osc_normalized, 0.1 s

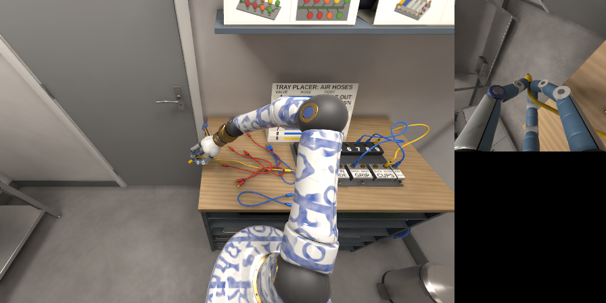R 511 291 98, -2 69 -73, 2 -72 -69, 4, tips 0 -11 149, 6 5 146, -6 8 147. Base. Head 0 50. Camera 17 151 733, 64 0 -77, 0 -100 0

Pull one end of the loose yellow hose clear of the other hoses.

[0.003, 0.054, -0.020, 0.010, 0.005, 0.002, 1.00, 0.000, 0.000, 0.000, 0.022, 0.015, 0.013, -0.006, -0.010, -0.002, 0.000, 0.000, 0.000, 0.000, 0.000]
